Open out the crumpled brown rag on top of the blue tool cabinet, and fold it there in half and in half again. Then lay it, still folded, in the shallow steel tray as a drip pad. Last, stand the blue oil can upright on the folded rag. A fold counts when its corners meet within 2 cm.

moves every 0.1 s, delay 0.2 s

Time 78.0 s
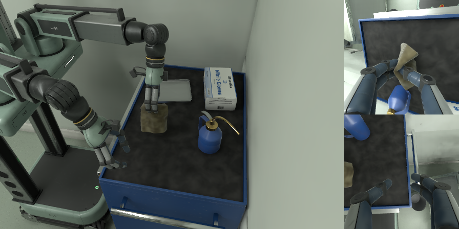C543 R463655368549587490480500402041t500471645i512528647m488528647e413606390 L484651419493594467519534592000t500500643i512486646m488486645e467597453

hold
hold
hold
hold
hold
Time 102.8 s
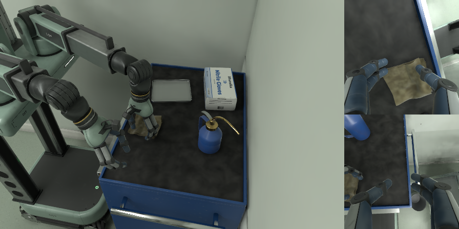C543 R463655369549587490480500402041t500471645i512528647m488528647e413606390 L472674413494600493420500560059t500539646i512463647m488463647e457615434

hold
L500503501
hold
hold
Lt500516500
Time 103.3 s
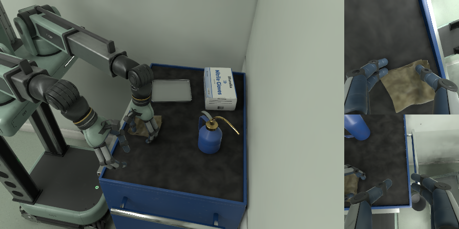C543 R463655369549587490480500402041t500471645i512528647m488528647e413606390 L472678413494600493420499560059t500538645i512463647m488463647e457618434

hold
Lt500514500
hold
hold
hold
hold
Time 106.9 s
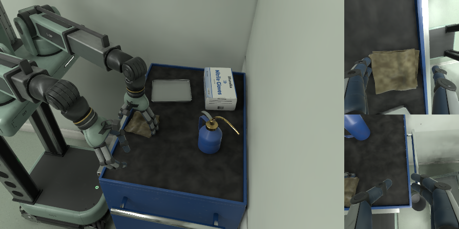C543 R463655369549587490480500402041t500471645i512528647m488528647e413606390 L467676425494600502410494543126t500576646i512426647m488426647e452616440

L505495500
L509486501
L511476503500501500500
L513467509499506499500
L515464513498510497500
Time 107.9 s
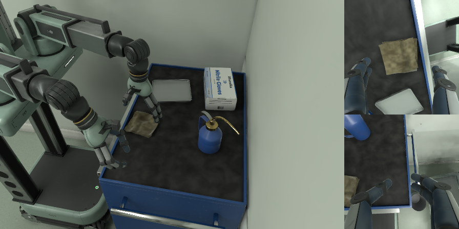C543 R463655369549587490480500402041t500471645i512528647m488528647e413606390 L472663429497600501414497552126t500576646i512426647m488426647e455605444

L498503495499502501500t500494500i500506500m500506500
L497508489499505502500t500488500i500512500m500512500
L495513482498507502500i500511500m500511500
L495516479497509502500t500491499i500510499m500510499
L494517477496509503500t500493499i500510499m500511499
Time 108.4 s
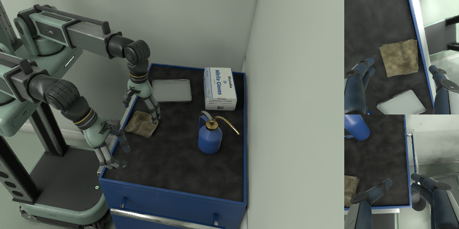C543 R463655369549587490480500402041t500471645i512528647m488528647e413606390 L471664427496600500416497555114t500567646i512436647m488435647e455606443

L494517476496510503500t500494500i500511500m500511500
L494516478497509503500t500494500i500512500m500512500
L495514481497508502500t500493500i500512500m500513500
L496509488t500492500i500512500m500512500
L498505494t500491500i500512500m500512500
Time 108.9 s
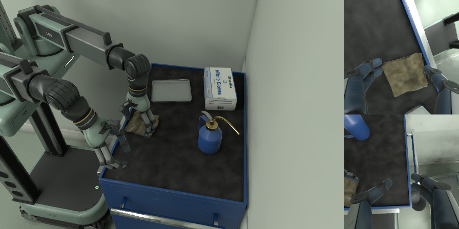C543 R463655369549587490480500402041t500471645i512528647m488528647e413606390 L469672417492600497425496566087t500556646i512452647m488452647e455612436

Lt500491500i500505500m500505500
Lt500491500i500505500m500505500
Lt500491500
Lt500495500i500501500m500501500
Lt500495499i500506499m500506499
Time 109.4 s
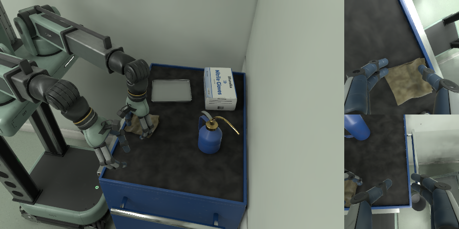C543 R463655369549587490480500402041t500471645i512528647m488528647e413606390 L468674415491600496427497568061t500543646i512464647m488464647e455614434

Lt500496500i500501500m500501500
L501502501t500494499i500505499m500504499
L502509502t500498500i500498500m500498500
L502514503
L501515502
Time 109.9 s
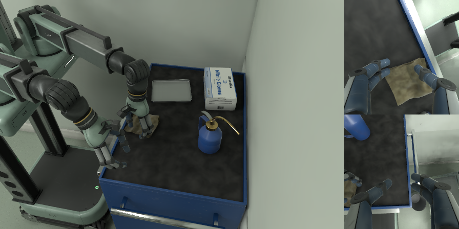C543 R463655369549587490480500402041t500471645i512528647m488528647e413606390 L468674415491600495427497568049t500535645i512469646m488468646e455614434

L500511502
L500506501
Lm500499501
hold
L500503501
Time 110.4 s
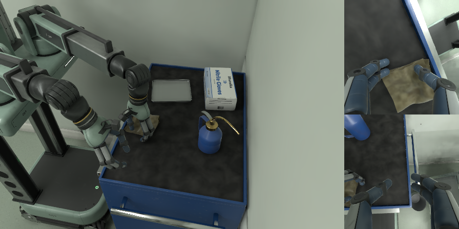C543 R463655369549587490480500402041t500471645i512528647m488528647e413606390 L469678415492600495427497568051t500535645i512466646m488467645e455618434

Lm500499502
Lt500511500
Lt500514500
hold
hold
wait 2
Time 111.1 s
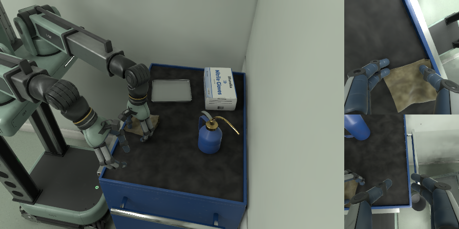C543 R463655369549587490480500402041t500471645i512528647m488528647e413606390 L469678415492600495427498568064t500547645i512466646m488467646e455618435

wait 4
L500497501
L501491501501501501500
L504483504501503500500
L507477508501506498500
L511474514502509496500
L513474518502513495500
L514476520502514494500
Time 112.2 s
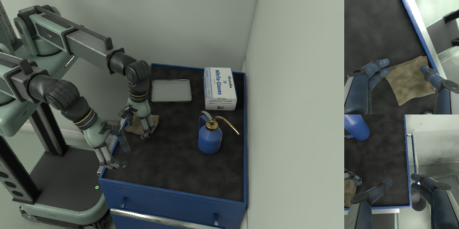C543 R463655369549587490480500402041t500471645i512528647m488528647e413606390 L470674416492600496429497570066t500549645i512466646m488466647e456614435

L513479520502513495500
L508486514
L504492508501504498500
hold
hold
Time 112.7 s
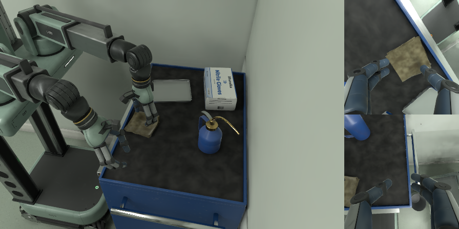C543 R463655369549587490480500402041t500471645i512528647m488528647e413606390 L475665423499600499441500581066t500549645i512466646m488466647e457606439

hold
L500500502499505500500t500493500i500504500m500504499
L499501505499511500500t500487500
L499501509499517500500t500488500
L498501510499521500500t500489500m500502500
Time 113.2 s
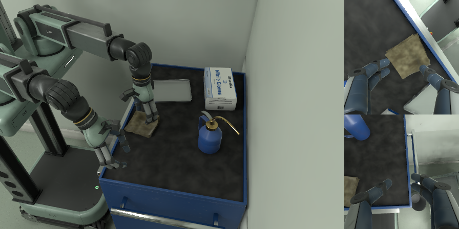C543 R463655369549587490480500402041t500471645i512528647m488528647e413606390 L475664424500600499445501583060t500545645i512468646m488467647e456606440

L498501511498523500500t500496499i500505499m500505499
L498501511498523500500t500496500i500501500m500501500
L498501511498523500500t500495500i500503500m500504500
L498501511498523500500t500490498i500506499m500507499
L498501511498523500500t500499500i500498500m500498500
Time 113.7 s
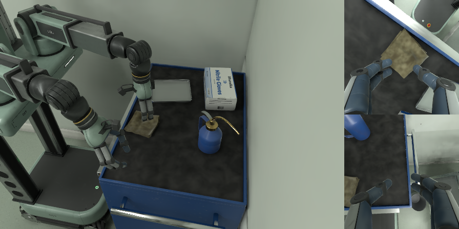C543 R463655369549587490480500402041t500471645i512528647m488528647e413606390 L475665428500600497472503596044t500533645i512472646m488472646e455607444

L499501512498523500500i500497501
L499501511498523499500t500504501
L499501510499524499500
L498501510499524500500i500499500
L499501510499523500500
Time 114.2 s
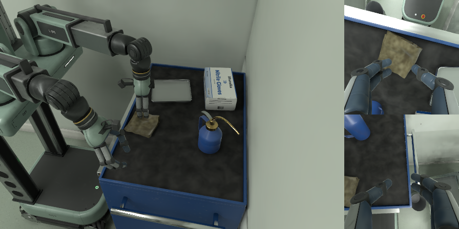C543 R463655369549587490480500402041t500471645i512528647m488528647e413606390 L474666432499600494505506600042t500530645i512471647m488471646e455607450

L499501509498521500500
L499501508498518500500
L499500506499512500500
hold
L500499501
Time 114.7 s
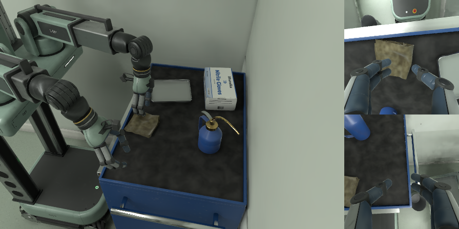C543 R463655369549587490480500402041t500471645i512528647m488528647e413606390 L473667436497600493536508593043t500530645i512470647m488470646e455608454

hold
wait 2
L500508502
L501517503
L501526503
L501528502
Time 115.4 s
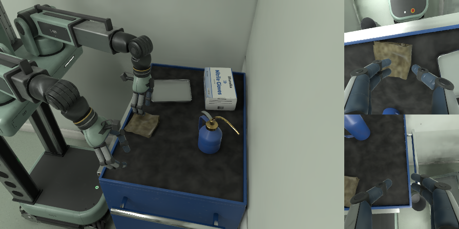C543 R463655369549587490480500402041t500471645i512528647m488528647e413606390 L473667436497600493538507592043t500530645i512470647m488470646e455609455

L500524501
L500518501
L500510501
hold
hold
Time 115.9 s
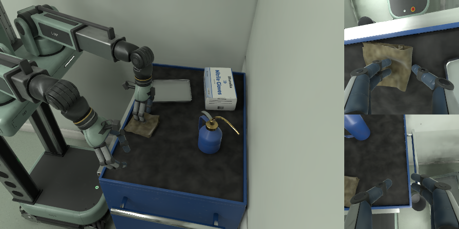C543 R463655369549587490480500402041t500471645i512528647m488528647e413606390 L474677436497600493538507592043t500530645i512470647m488470646e455617455

L499501498t500496500i500505500m500504500
L498500496501500500500
L498500495i500505500m500504500
L497500495501500500500t500496500i500505500m500504500
L498500496501500499500t500496500i500505500m500504500
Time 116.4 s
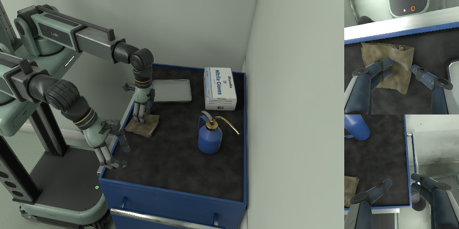C543 R463655369549587490480500402041t500471645i512528647m488528647e413606390 L474678436497600494538507592037t500528645i512474647m488473646e455618455

L498499496i500505500m500504500
L498499497t500496500i500504500m500504500
L498500497501500500500t500496501i500504501m500503501
L499500496i500504501m500504501
L499500496501500500500t500496500i500505500m500504500
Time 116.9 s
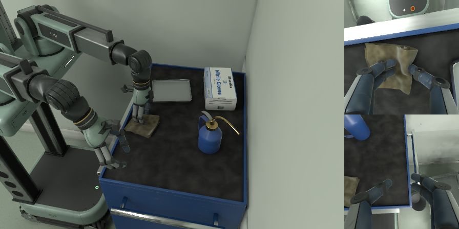C543 R463655369549587490480500402041t500471645i512528647m488528647e413606390 L473678434498600495538505592025t500522645i512481646m488479646e453618452

L498500496501500499500t500494500i500505500m500505500
L498499496i500505500m500505500
L499499497501500499500t500495500i500505500
L499500498501500500500t500494500i500505500m500504500
L500500499t500494500i500505500m500504500
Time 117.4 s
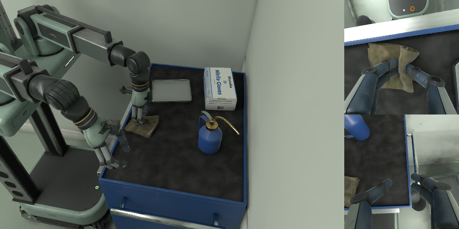C543 R463655369549587490480500402041t500471645i512528647m488528647e413606390 L472678432498600496538504592011t500516646i512488647m488486646e453618450

Lt500494500i500505500m500504500
Lt500494500i500505500m500504500
Lt500493499i500506499m500505500
Lt500498499i500502499m500506500
hold
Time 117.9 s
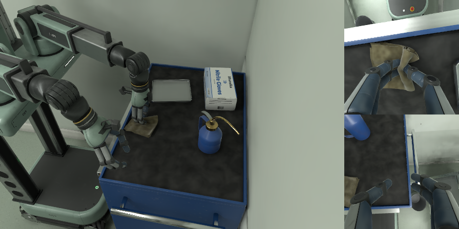C543 R463655369549587490480500402041t500471645i512528647m488528647e413606390 L472678432498600497538503592002t500510647i512491648m488490647e453617449

Lm500508499
Lm500508499
Lt500493497i500505498m500505497
Lt500488495i500509497m500508496
Lt500483492i500512495m500511494
L502498503497499501500t500482491i500513494m500513494
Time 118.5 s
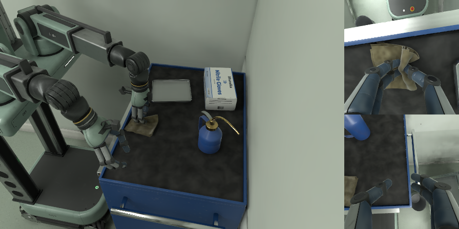C543 R463655369549587490480500402041t500471645i512528647m488528647e413606390 L472678432498600497538503592001t500511647i512492647m488495648e453617449

L504494505494498502500
L508489509490496504500t500483492
L511485512487495505500
L511484513486495505500
L509486511488496504500
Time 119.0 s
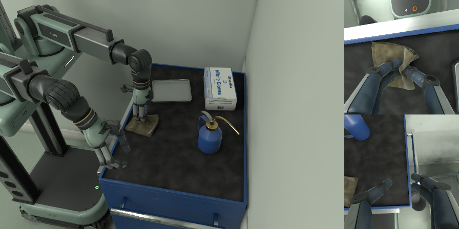C543 R463655369549587490480500402041t500471645i512528647m488528647e413606390 L473677433496600492536509593000t500509646i512494646m488495647e454617453

L506491507492498502500
L503495504496499501500
hold
hold
hold
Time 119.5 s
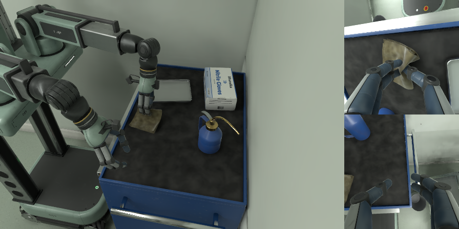C543 R463655369549587490480500402041t500471645i512528647m488528647e413606390 L476672436492597477531524592000t500509646i512494646m488494647e459614463

L504499509498498501500
L509498517496495501500
L515497528494492502500
L519496535492489502500
L522496539492488502500
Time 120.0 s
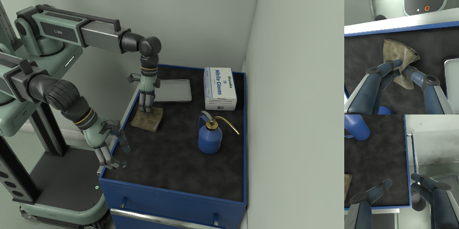C543 R463655369549587490480500402041t500471645i512528647m488528647e413606390 L477672438492596475529526592000t500509646i512494646m488494647e460614466

L522495540492487501500
L521496541494488501500
L519497541497489500500
L518498541499490500500
L518498540500491500500
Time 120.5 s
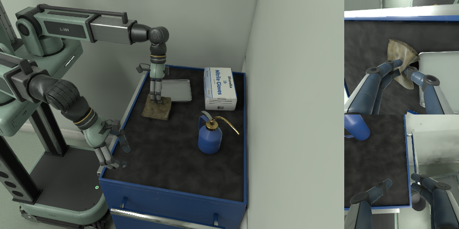C543 R463655369549587490480500402041t500471645i512528647m488528647e413606390 L486670453495593464513537592000t500509646i512494646m488494647e465614484

L516499538502492500500
L515501535504493500500
L513503531508495500500
L512505526511497500500
L510507521513498500500
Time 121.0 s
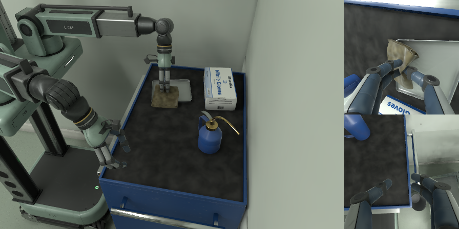C543 R463655369549587490480500402041t500471645i512528647m488528647e413606390 L493670470500593464501536593000t500509646i512494646m488494647e469614498

L508509517514499500500
L506511513515499500500
L505511510515499500500
L503510507513500501500
L502508505511500501500
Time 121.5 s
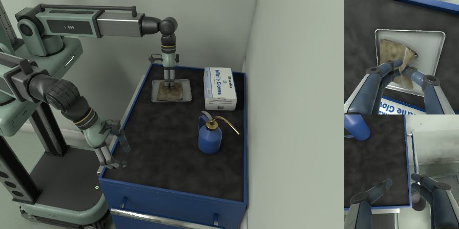C543 R463655369549587490480500402041t500471645i512528647m488528647e413606390 L497673479500598480498520598000t500509646i512494646m488494647e472615497

L501505504507500500500
hold
hold
hold
hold
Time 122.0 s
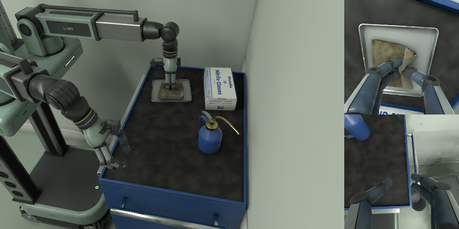C543 R463655369549587490480500402041t500471645i512528647m488528647e413606390 L498677481500600494497506600000t500509646i512494646m488494647e474616492

Lt500500498
Lt500506499
Lt500507499
Lt500508500
Lt500510501
Lt500510501
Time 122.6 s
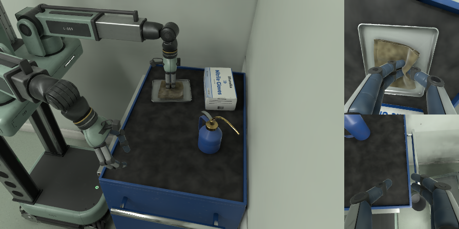C543 R463655369549587490480500402041t500471645i512528647m488528647e413606390 L498677481500600494497506600000t500517646i512501643m488501644e474617492

Lt500510500
Lt500510500
Lt500510499
Lt500510499
Lt500508499
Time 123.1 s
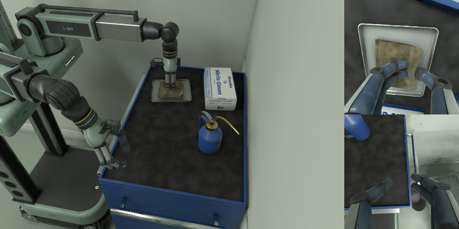C543 R463655369549587490480500402041t500471645i512528647m488528647e413606390 L498677481500600494497506600008t500531646i512505641m488507641e474617492

hold
Lt500502500
hold
R503499502500500499500t500488500i500512500m500512500 L500496501
R509499505499501496500t500476500i500524500m500524500 L500491502
